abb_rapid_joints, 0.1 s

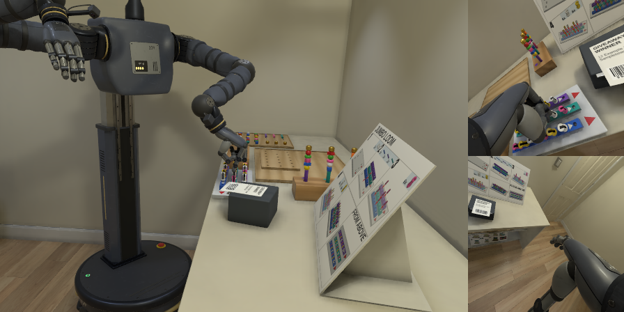R joints 67 97 -48 130 78 -77 46, 415 -400 351, 0 0 -100, 98 -18 0, 96, tips 15 -30 113, 21 123 113, 4 124 114, -13 124 110, -29 118 91. L joints 77 7 -104 79 49 -93 126, 567 34 75, 0 0 -100, -68 -73 0, 0, tips 21 -44 81, 18 -45 124, 6 -44 75, -10 -40 66, -22 -38 60. Torso joints 750. Base. Camera 1311 -761 410, -66 70 -26, 72 69 4
T_ROB_R: MoveAbsJ [67.1,96.7,-47.9,129.6,78.2,-76.8,45.7], vmax, fine, tool0;
T_ROB_R: g_MoveTo 96.0;
T_ROB_R: Set_thumb [14.9,-29.9,112.7];
T_ROB_R: Set_index [21.3,122.9,113.3];
T_ROB_R: Set_middle [4.2,124.0,114.4];
T_ROB_R: Set_ring [-12.6,124.1,110.0];
T_ROB_R: Set_little [-28.9,118.4,91.1];
T_ROB_L: MoveAbsJ [76.7,7.3,-104.3,79.1,48.7,-93.2,126.4], vmax, fine, tool0;
T_ROB_L: g_MoveTo 0.0;
T_ROB_L: Set_thumb [21.3,-43.9,80.6];
T_ROB_L: Set_index [17.7,-45.3,123.6];
T_ROB_L: Set_middle [6.3,-43.6,74.6];
T_ROB_L: Set_ring [-10.0,-40.0,65.8];
T_ROB_L: Set_little [-22.2,-38.4,59.7];
Set_torso [749.6];
Set_base [0.0,0.0,0.0];

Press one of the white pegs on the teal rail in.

T_ROB_R: MoveAbsJ [67.0,96.4,-47.9,129.4,78.1,-77.0,45.8], vmax, fine, tool0;
T_ROB_R: Set_thumb [14.8,-30.2,112.5];
T_ROB_R: Set_index [21.3,123.4,112.8];
T_ROB_R: Set_middle [4.3,123.5,114.2];
T_ROB_R: Set_ring [-12.5,123.9,110.5];
T_ROB_R: Set_little [-29.2,119.6,89.8];
T_ROB_L: MoveAbsJ [75.5,7.2,-104.8,78.2,47.9,-92.3,126.5], vmax, fine, tool0;
T_ROB_L: Set_thumb [21.4,-44.5,80.8];
T_ROB_L: Set_index [17.3,-47.4,124.2];
T_ROB_L: Set_middle [6.5,-43.6,75.2];
T_ROB_L: Set_ring [-10.0,-40.0,65.7];
T_ROB_L: Set_little [-22.1,-38.4,59.6];
